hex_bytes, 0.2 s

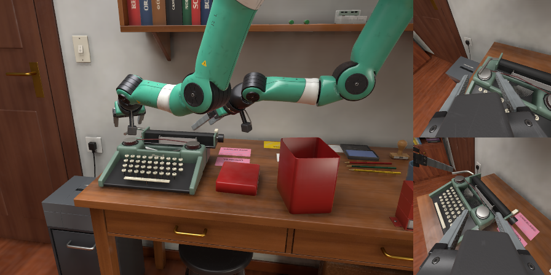R -11 306 928, -55 60 58, 72 0 70, 64. L -263 306 953, -28 60 75, 94 0 35, 64. Base. Camera 497, 0 36 93, 100 1 0

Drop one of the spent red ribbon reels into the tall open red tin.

78580085D80080080033377E801861800800800333800800800
